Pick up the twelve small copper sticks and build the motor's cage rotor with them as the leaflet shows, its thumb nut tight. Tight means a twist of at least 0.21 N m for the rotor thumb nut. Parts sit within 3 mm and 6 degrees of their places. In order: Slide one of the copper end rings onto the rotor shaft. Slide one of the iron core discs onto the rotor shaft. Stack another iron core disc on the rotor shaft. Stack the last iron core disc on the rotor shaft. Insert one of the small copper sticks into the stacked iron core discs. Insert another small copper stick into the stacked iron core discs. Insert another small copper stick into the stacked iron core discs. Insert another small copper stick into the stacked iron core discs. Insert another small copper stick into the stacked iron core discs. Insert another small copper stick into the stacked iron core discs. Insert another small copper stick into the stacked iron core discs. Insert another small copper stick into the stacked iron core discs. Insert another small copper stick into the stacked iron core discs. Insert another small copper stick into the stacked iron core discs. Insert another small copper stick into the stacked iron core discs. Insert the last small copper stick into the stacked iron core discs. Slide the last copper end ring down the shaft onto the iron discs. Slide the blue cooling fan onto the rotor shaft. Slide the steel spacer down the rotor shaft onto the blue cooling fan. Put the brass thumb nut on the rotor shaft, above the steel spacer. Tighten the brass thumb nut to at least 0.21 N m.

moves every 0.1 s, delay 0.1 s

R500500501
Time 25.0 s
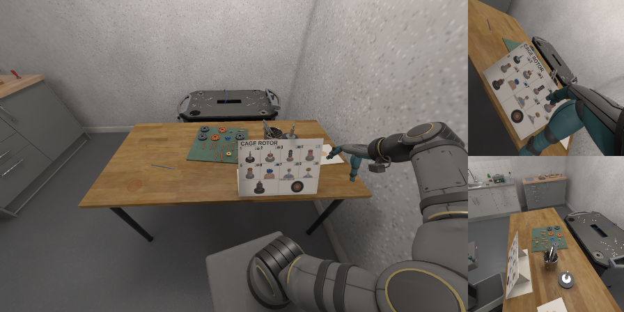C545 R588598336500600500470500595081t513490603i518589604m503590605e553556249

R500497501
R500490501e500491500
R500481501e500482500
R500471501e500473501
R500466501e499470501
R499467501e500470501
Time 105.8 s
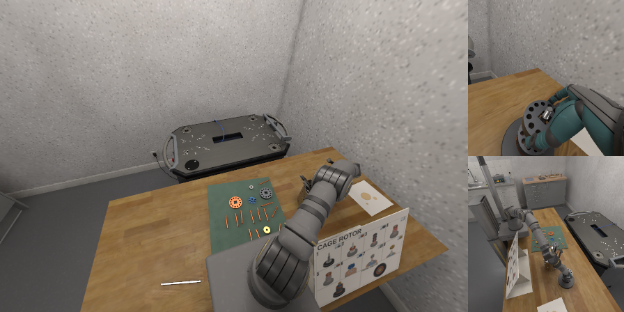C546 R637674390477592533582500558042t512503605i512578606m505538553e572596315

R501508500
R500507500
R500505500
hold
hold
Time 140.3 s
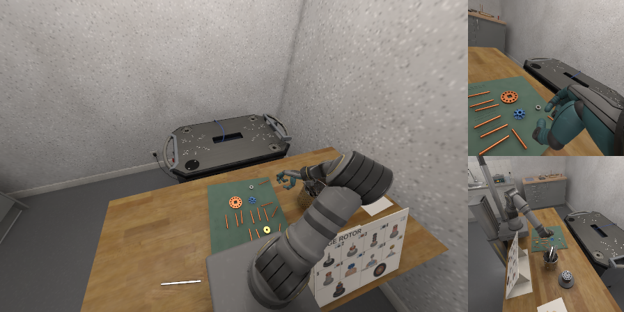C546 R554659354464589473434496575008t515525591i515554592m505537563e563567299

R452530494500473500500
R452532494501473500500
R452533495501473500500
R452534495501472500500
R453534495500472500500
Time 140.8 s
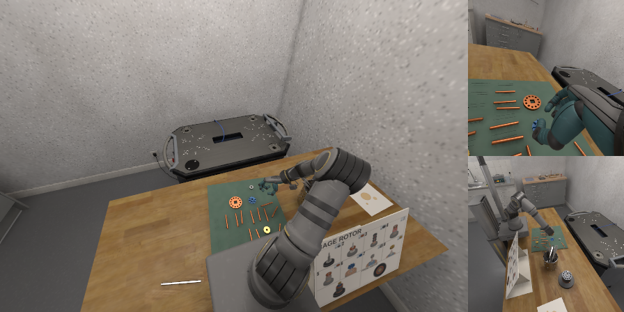C546 R536671351476590463412496547008t515525591i515554592m505537563e562574309

R453534495500472500500
R453534495501473500500
R454533495501474500500
R456532494501475500500
R462527495501479500500
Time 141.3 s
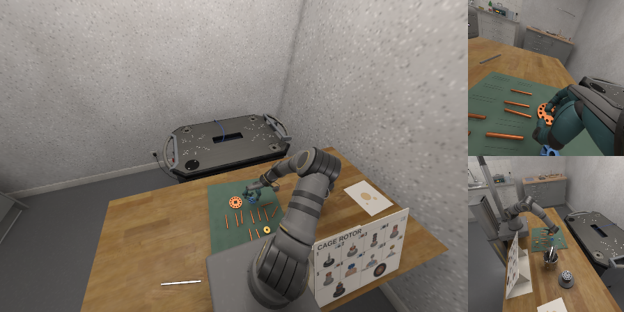C546 R519684349490590457401495513008t515525591i515554592m505537563e555585321

R470521496501483500500
R481513498501489500500
hold
hold
hold
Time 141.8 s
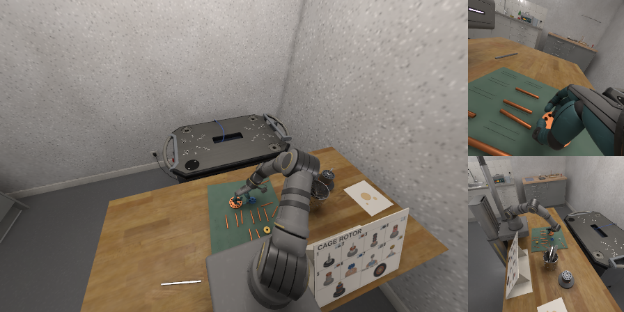C546 R510691348498590457400495494008t515525591i515554592m505537563e550590326

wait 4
R501500500
hold
hold
R502507491
R503514484499500500500
R503524481
R503529484
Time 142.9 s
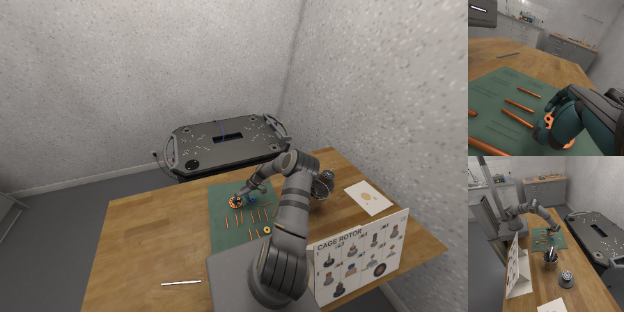C546 R511693345498590456400495494008t515525591i515554592m505537563e551591326

R502529490
R501525495
R500517498
hold
R500504499
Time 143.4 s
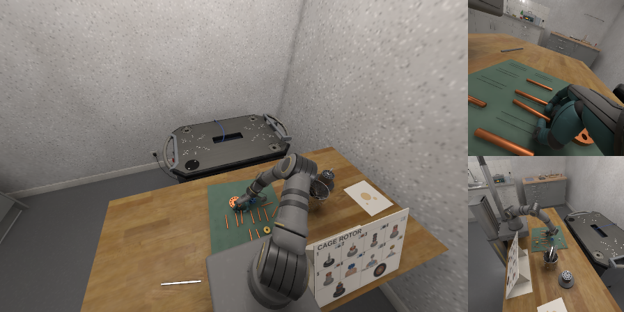C546 R511703342498590456400495494008t515525591i515554592m505537563e552597328

Rt499499500
hold
Rt498499501
Rt498501501i500498500
R500499499t499504500i500496499m500500499
R500498500t500508498i501492497m500500497
R499497500t501511496i502490495
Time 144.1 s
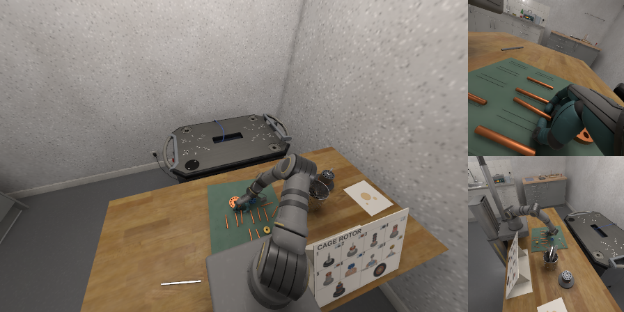C546 R511703342499590456400495494003t515528589i515550591m505537561e552597328

Rm500500497
R500498500t499496502i499504502m500500502
Rt499495502i499505502m500500502
Rt499494503i499506503
Rt500497501i500503501m500500501
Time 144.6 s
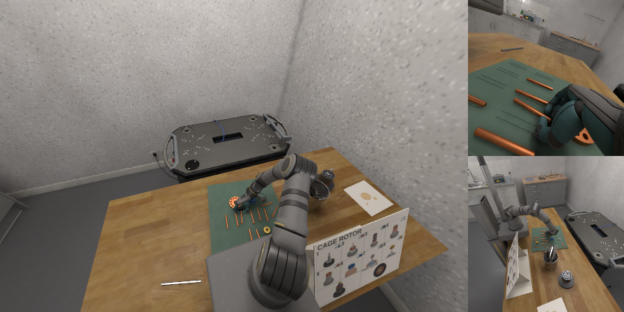C546 R511702342498590456400495494005t515527590i515552592m505537561e552597328

Rt500499500i500500501m500500501
Rt500501500i500499500
Rt500504500i500497500
Rt500505500i500494500
R499499500
Rt500503500i501494500
Rt500503500i501494499
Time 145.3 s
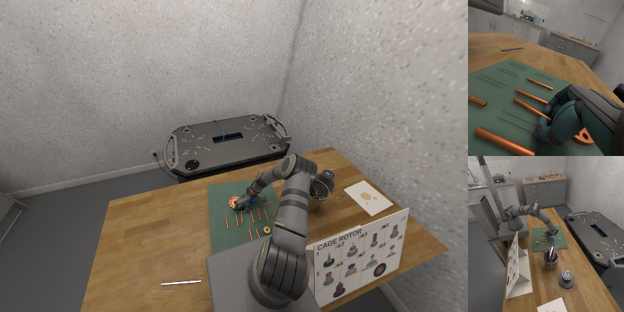C546 R511702342498590456400495494000t515530591i515548593m505537562e552596328

Rt500500499i501497499
R500500500t500501498i500497498
R500503500t501503497i501496497m500500498
R500506500t501505497i501495497m500500497
Rt501506497i501494497
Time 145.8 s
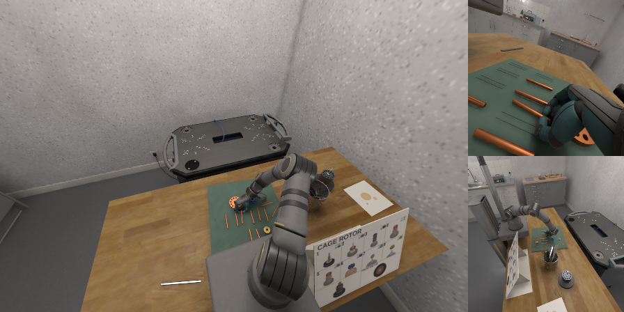C546 R511702342498590456400495494000t515530590i516545592m505537561e552597328

R501502500m500500497
R501500500m500500497
R501498500
R500495500
R500492500t500505498m500500497
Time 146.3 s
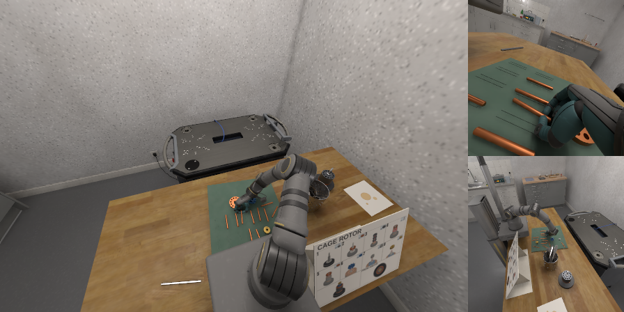C546 R511703342498590456400495494000t515530590i516545592m505537557e552597328

R500487500
R500483500
R500479501m500501498
R500478500
R500483501
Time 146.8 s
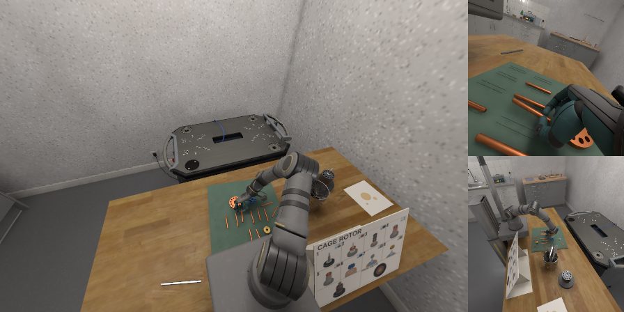C546 R511697342498590456400495494000t515530590i516545592m506537554e552592326

R500490500500499501500
hold
R500498500
R500499500500500500500
hold
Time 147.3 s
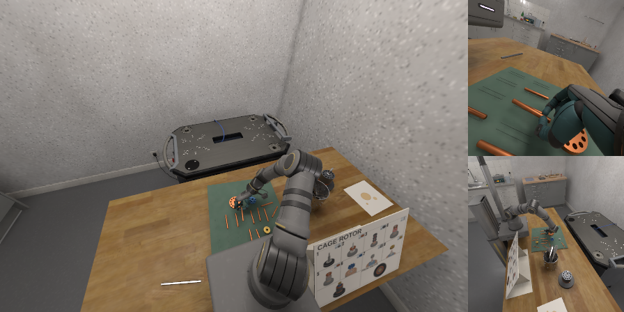C546 R511694342498590456400495493000t515530590i516545592m505538553e552590325

hold
R503489503501501499500
R508480508503501497500
R519478518507503492500
R530483528510505487500
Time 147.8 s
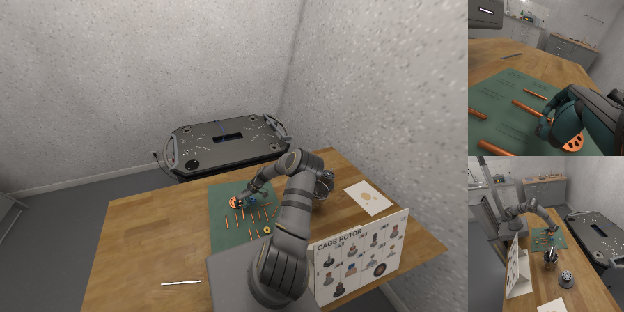C546 R513690343500591459400498494000t515530590i516545592m505538553e552586323

R540488537513507484500
R545489542515508482500
R548488544516508481500
R550485545517508481500
R551481544518509481500
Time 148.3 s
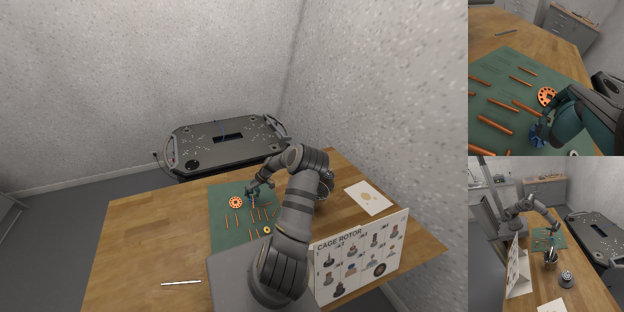C546 R530686359518595475402520506000t515530590i516545592m505538553e550579320

R552478544518509481500
R553474543518510481500
R553471541518510482500
R554467540518510482500
R554465539519509483500
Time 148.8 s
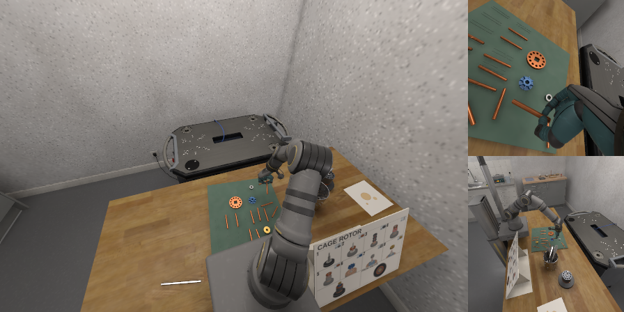C546 R550676376538592494411539525000t515530590i516545592m505538553e549573316

R554463537519509483500t501505498i501496497
R554460535519509483500i501495497
R553457533518510483500t501506497
R553456530518510484500
R553454528519510484500
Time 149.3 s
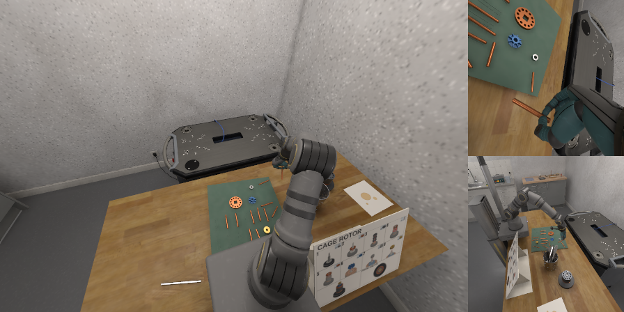C546 R571661389557581508425548546000t515530590i516545592m505538553e547568312

R553453526519509485500
R553451524519509484500
R553450522519509485500
R553448520519508484500
R552448517519508485500
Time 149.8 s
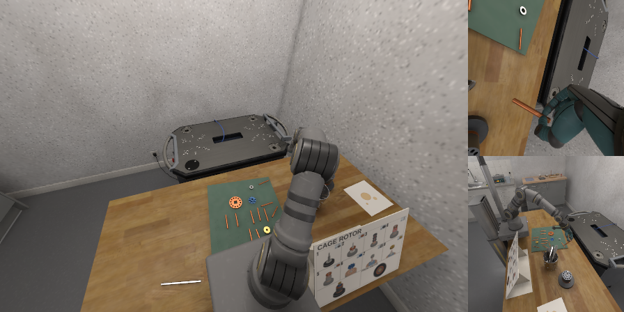C546 R592642399573565519441547566000t515530590i516545592m505538553e546566309

R552448515519507484500
R553448513519507484500
R554447511520507484500
R554448509520507484500
R556450506520506483500
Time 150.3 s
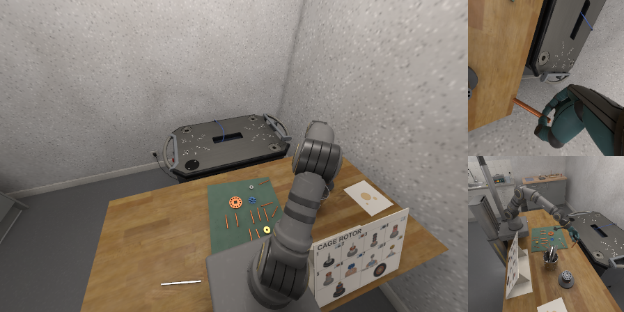C546 R612622404587544525457539581000t515530590i516545592m505538553e547565308

R557453504520505483500
R559457503520503482500
R559463502521501483500
R559474500521498484500
R558484497522495486500
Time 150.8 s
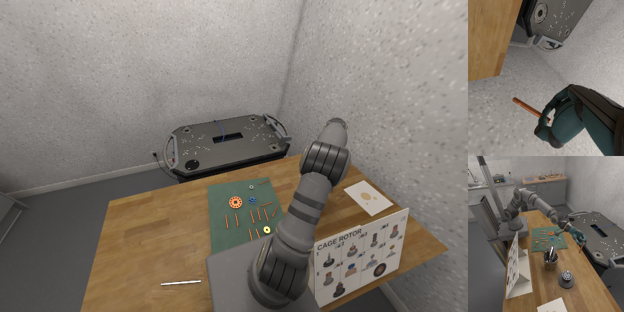C546 R635606405594517529467524591000t515530590i516545592m505538553e555568308

R553500494521490491500e563529477
R545515491519486496500
R533531488515482503500
R521543487511479507500
R508553487504478512500
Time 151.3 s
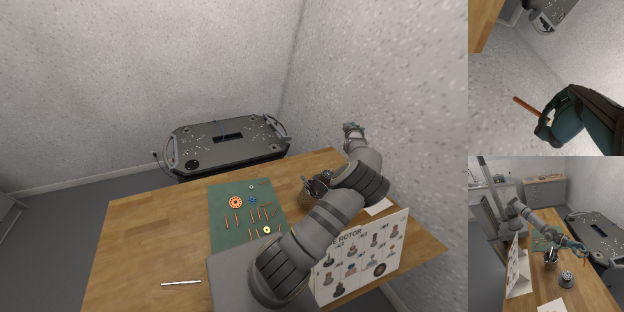C546 R651611403589504546454505588000t515530590i516545592m505538553e577580299

R498561488499478514500
R491565487493480516500
R486567487490481517500
R484564485487483517500
R483563484485485517500
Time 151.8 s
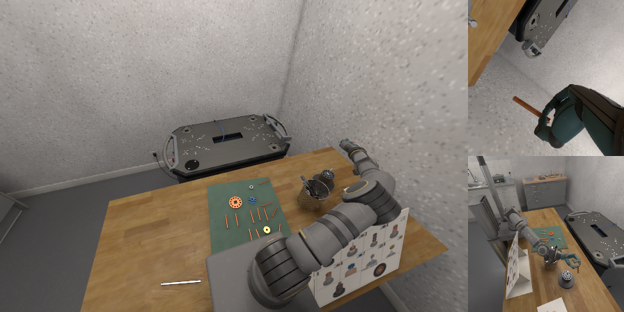C546 R648635399571523566432499573000t515530590i516545592m505538553e584590296

R485560485486488514500
R488557488489491511500
R493550493493495507500
R496541497
R498527499
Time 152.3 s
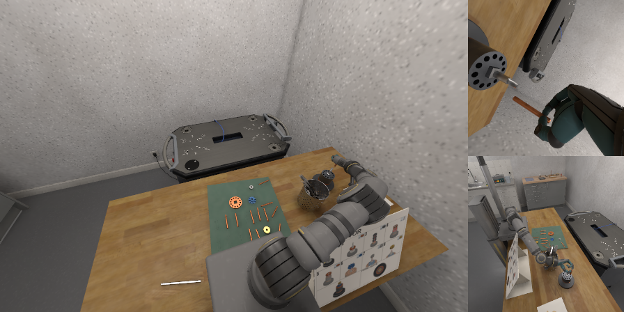C546 R644656395559541570424498565000t515530590i516545592m505538553e585599300

hold
hold
hold
hold
Rt501505498i501496497
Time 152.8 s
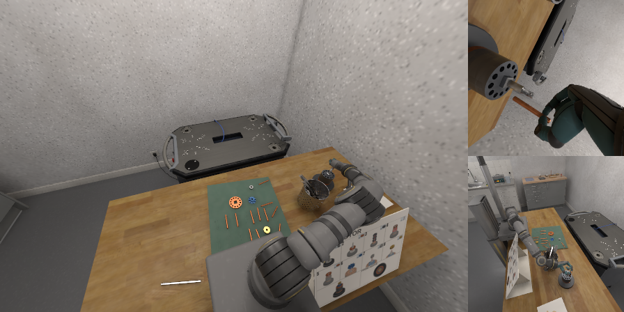C546 R644660395559542569424498565000t515530590i516545592m505538553e586601300

Rt501503499i501497498
Ri500498499m500500502
Rt500503499
R499499501m500499503
hold
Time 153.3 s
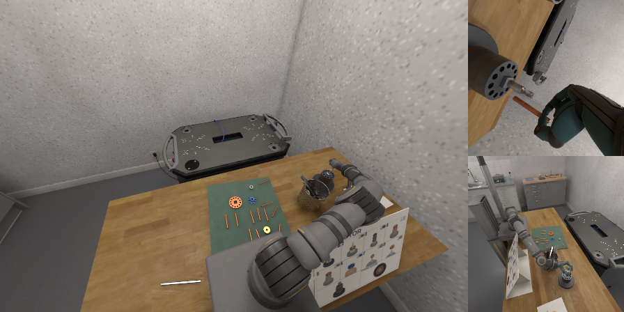C546 R644660395559542569424498565000t515530591i516545592m506537555e586601300

hold
R500504501
R502509502i501497498
R502513502
R502513502
R500512501t500504498
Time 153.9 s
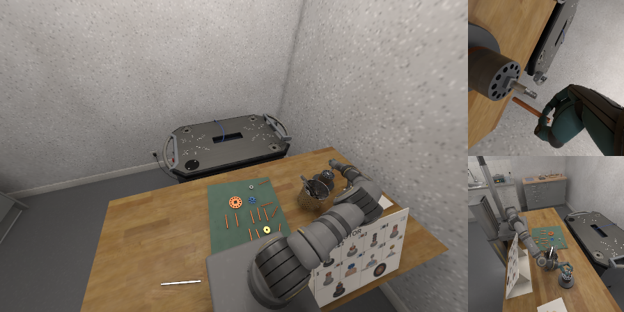C546 R644662395559542569424498565000t515530591i516545592m506537556e586604301

R500509500m500500499
hold
hold
hold
hold
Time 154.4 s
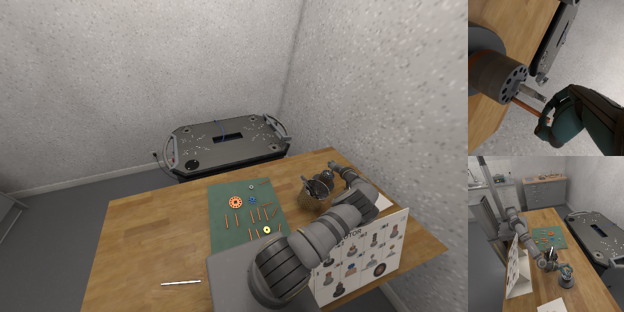C546 R644665395559542569424498565000t515530591i516545592m506537555e586606301

R499492500
R499486500500500499500
R498485499502500498500
R496489498504500496500e505491489
Re504495491
hold
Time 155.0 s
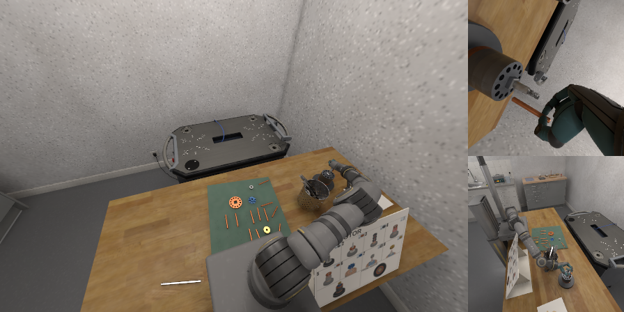C546 R644662395560539570424498565000t515530591i516545592m506537555e587603299

hold
hold
hold
R500502501
R500504502
R500508503
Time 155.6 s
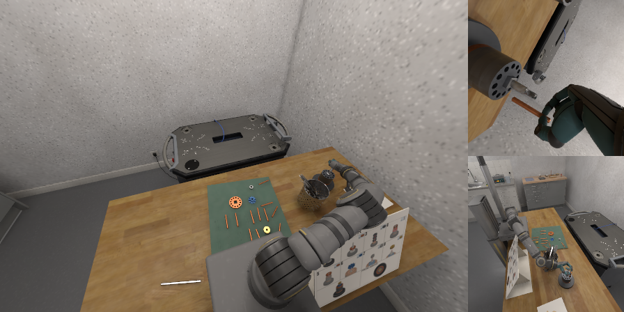C546 R644661395560537571424498565000t515530591i516545592m506537555e587603299

R500511502
R499511501
R499508501
R499505501
hold
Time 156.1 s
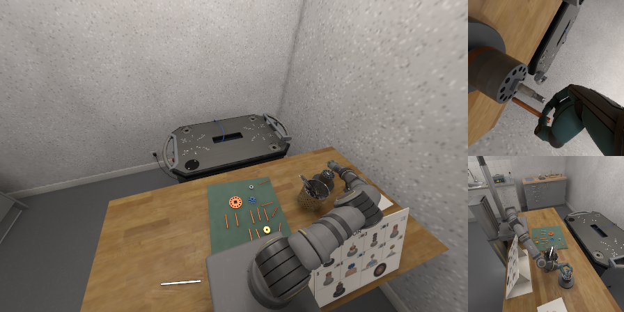C546 R644665395560537571424498565000t515530591i516545592m506537555e587606299

hold
hold
R499501500
hold
R499502500
R499502500
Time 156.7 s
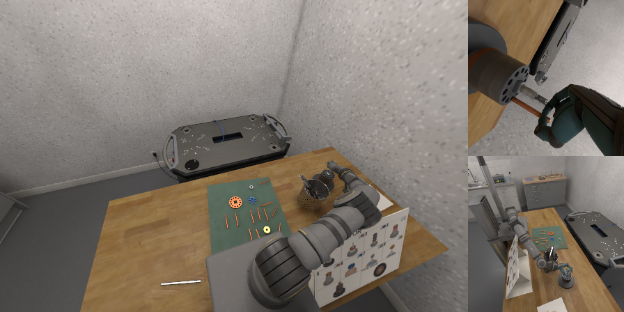C546 R644665395560537571424498565000t515530591i516545592m506537555e587606300

R499503500
R499503500
hold
hold
hold
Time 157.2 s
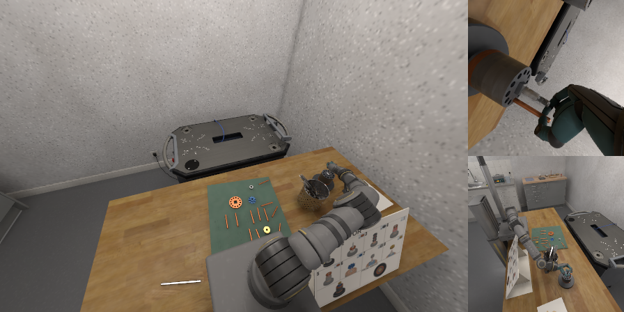C546 R644667395560537571424498565000t515530591i516545592m506537555e587607300

R500500501
hold
hold
hold
R499501499501500500500
R499503498503500499500
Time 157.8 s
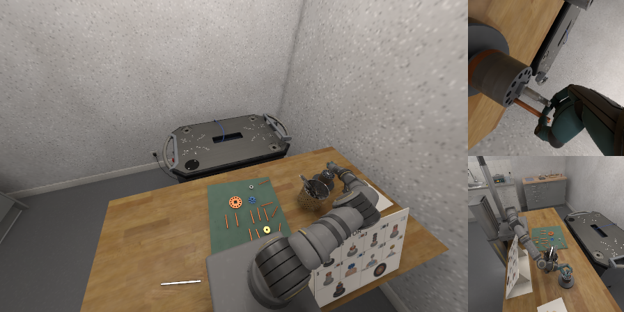C546 R644667395560537571424498565000t515530591i516545592m506537555e587607300

R499506498
R499507498504500499500
R500506499
hold
Rt501504498
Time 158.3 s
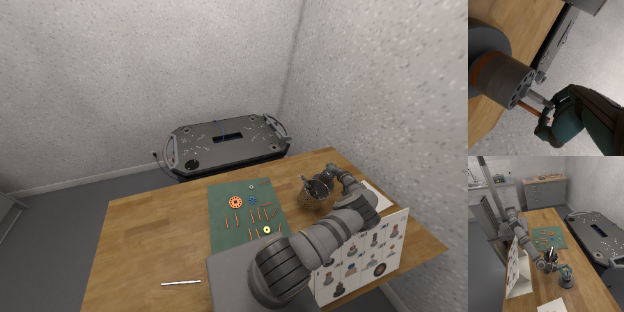C546 R644669395560534572424496565000t515530591i516545592m506537555e588610299

hold
hold
Rt501502499i500498499
Rt499500500i500499500
Rt500499500i500501500
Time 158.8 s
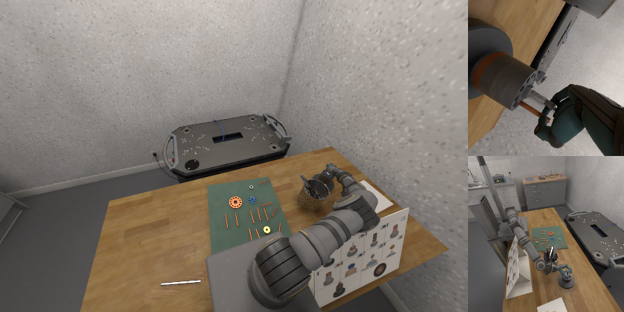C546 R644669395560533572424496565000t515530591i516545592m506537555e588610299

Rt500498500i500502500
Rt500497500i500503500
Rt500494500i499508500m500500502
Rt500496500m500500504
Rt500498500i499505499m500500505
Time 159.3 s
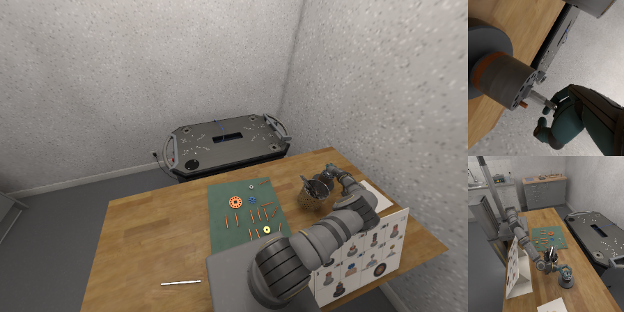C546 R644669395560533572424496565006t515526591i516551592m506537556e588610299

Rm500500505
hold
R499496500
R499490500
R499483500
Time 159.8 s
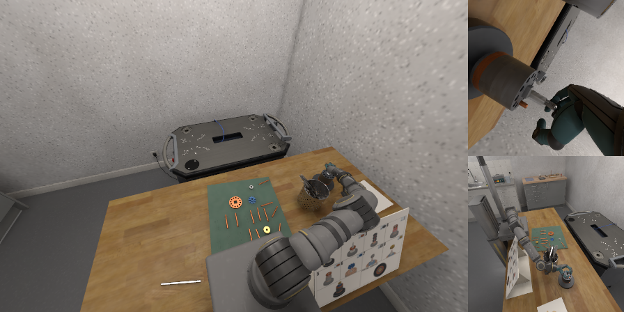C546 R644669395560533572424496565008t515525591i515554591m506536562e588609299

R499478501
R499480501
hold
hold
hold
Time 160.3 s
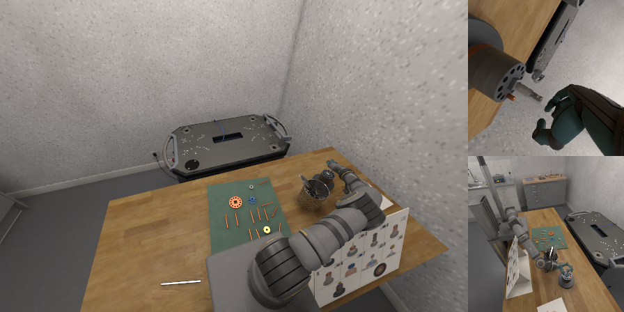C546 R644662395561533572424496565008t515525591i515554591m506536562e588604298

hold
R500499500
hold
R496494503498502500500t500501500i500499500
R490485509496504500500t500504499i500497499m500500499
R479474516492507500500t500501500i500499500m500500501
R466466522486510500500t500503499i500498499m500500499e481449505
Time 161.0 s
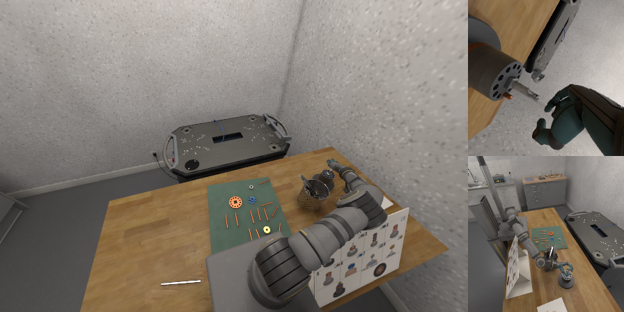C546 R642660396562535570426497567005t515527590i515552591m506536562e586599298

R455465523481511501500t500504498i501496498m500500497
R444470520477510502500m500500497
R439481514475509503500t500499501i500501501m500500502
R436492507474507503500m500500502
R436502500474505504500m500500503
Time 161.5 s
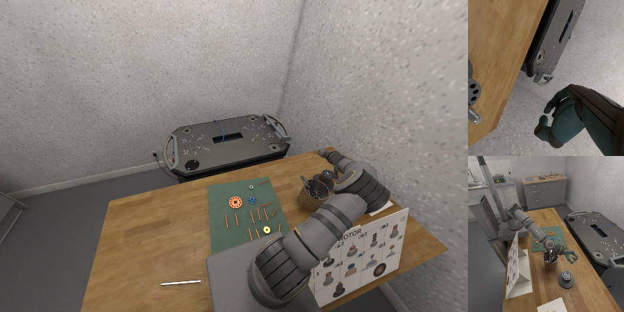C546 R625651403568552551434514574001t515529589i515550590m506536561e572580304

R435510494474502505500
R435515489474500506500
R434518484474498507500
R433519480474497508500
R433520476474495509500
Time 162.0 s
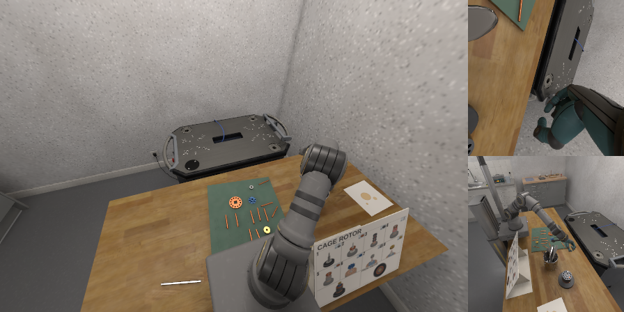C546 R600656399565570531433533566004t515527591i515552591m506536562e549572314

R432521473474494510500e463496508
R432521470474492511500
R432521468475491511500
R433521466476490512500
R434521465477489512500
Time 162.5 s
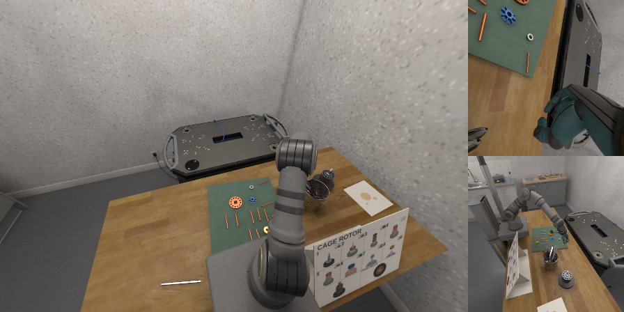C546 R574664389553584512423542548004t515527591i515552591m506536562e537570316

R434521464477489513500
R435522463478488514500
R435522463478488515500e490506505
R436523462479488516500
R437523462480488516500
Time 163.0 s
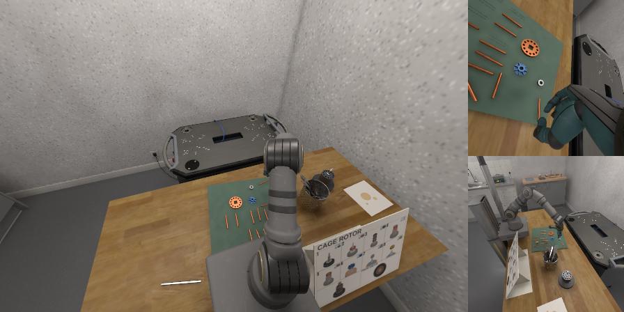C546 R549672375538592494411538524004t515527591i515552591m506536562e531571318

R438524461480488517500
R438524460481488517500
R439524460482488518500
R440525460483488518500
R443525461483488518500e497523515
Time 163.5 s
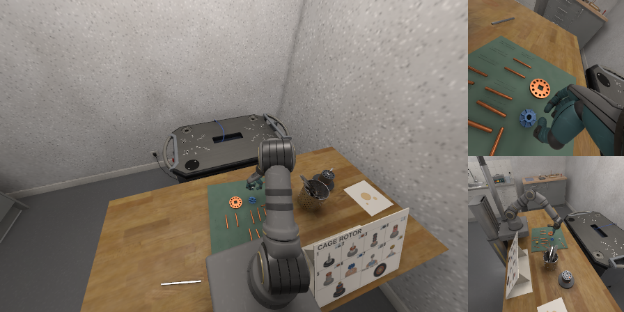C546 R525681360520595475402521502004t515527591i515552591m506536562e528576322

R445525462484488518500
R452522466486490516500
R460518472488492514500
R472513480492494510500
R483507488
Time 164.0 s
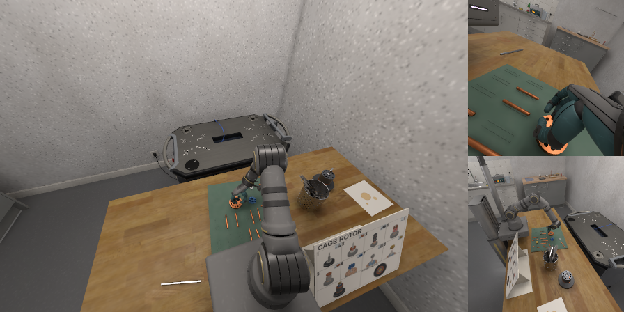C546 R506690346505591459401499486004t515527591i515552591m506536562e527585327

hold
hold
hold
hold
hold
hold
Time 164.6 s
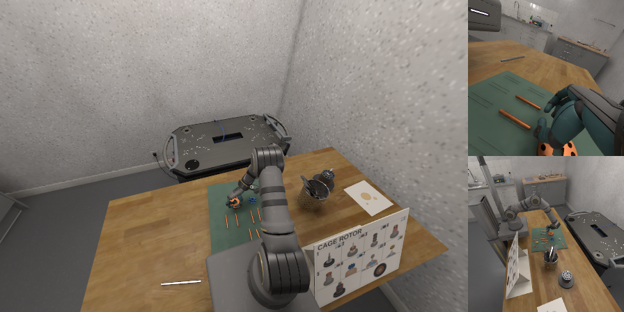C546 R503691344503590457401495484004t515527591i515552591m506536562e526586328

hold
R501500500
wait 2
R503506492
R505513485
R506521482
R505526483
R504526489
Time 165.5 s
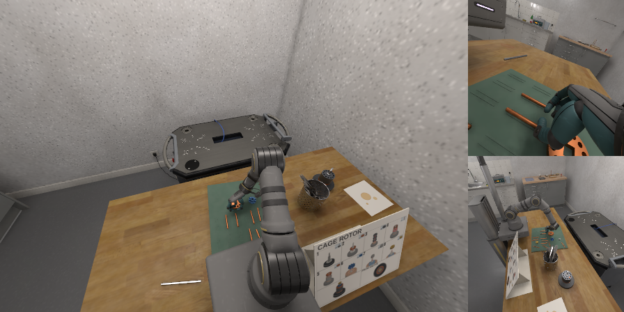C546 R504696339503590457401495484004t515527591i515552591m506536562e527588328

R502523494
R501516497
hold
hold
hold
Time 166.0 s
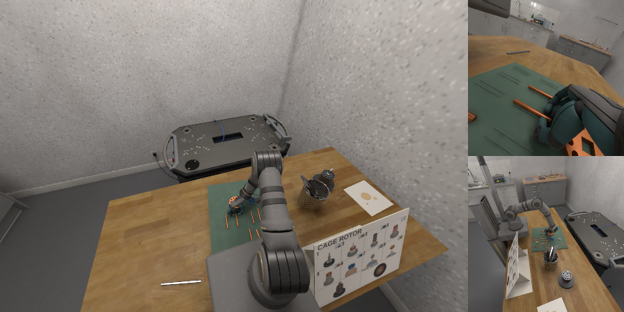C546 R504702338503590456401495484004t515527591i515552591m506536562e527593330

hold
R500499501499499500500t500504500i500498500
Rt500506500i500495500
hold
Ri501495500
R500500500500500501500t500503500
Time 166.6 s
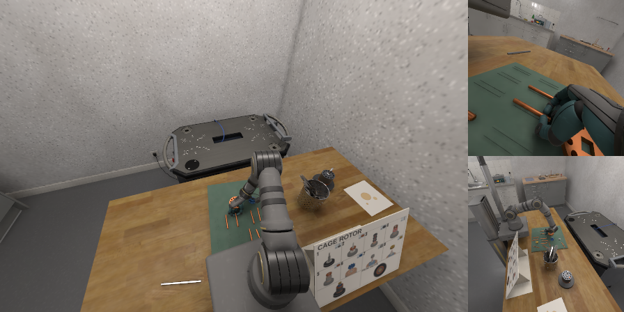C546 R504702338503590456402495483000t515532591i515548592m506536562e527593330

Rt500500499i500498499
R500504500t500503497i500496497m500500498
R500506500t501504496i501495497m500500497
hold
R501503500t500505498i501495498m500500497
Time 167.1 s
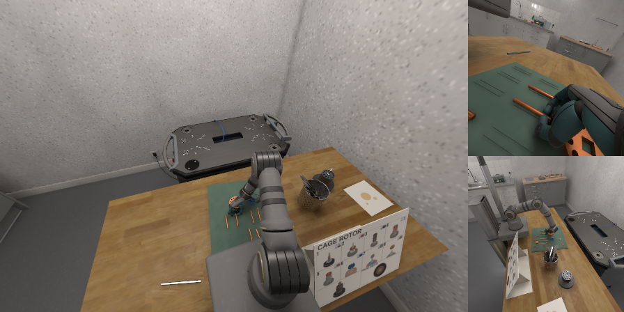C546 R504703338502590456402494483000t516532589i516547591m506536560e527594331

R501500500m500500497
R501498500
R500496500m500500497
R500493500
R500488500e503489496
